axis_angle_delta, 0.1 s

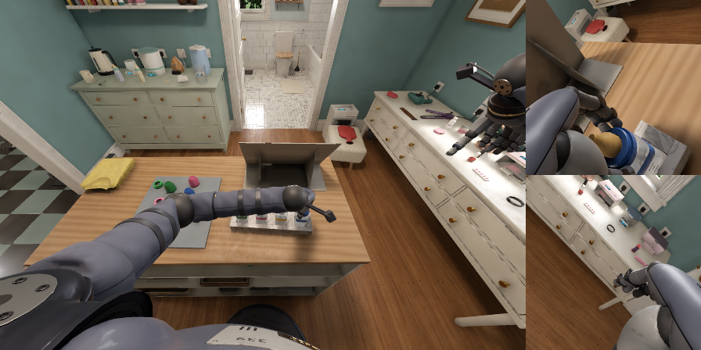R 604 -452 405, 0 0 -100, 43 -90 0, 96, tips 15 -12 123, 21 106 124, 4 106 125, -13 107 122, -28 104 102. L 502 -64 121, 1 -1 -100, -93 37 -1, 44, tips 15 -16 125, 24 -75 125, 6 -76 126, -10 -40 66, -21 -39 60. Base. Camera 128 16 706, 66 14 -74, 20 -98 0

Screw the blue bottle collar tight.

right position: 0.0 0.0 0.0; thumb: 0.0 0.0 0.0
left position: 0.0 0.0 0.0; rotation: 0.01 0.00 -1.00 2.0; gripper: 2.8; thumb: -0.1 -0.2 0.0; index: 0.0 0.4 0.0; middle: 0.0 0.5 0.0; ring: 0.0 0.0 0.0; little: 0.0 0.0 0.0
base: 0.0 0.0 0.0
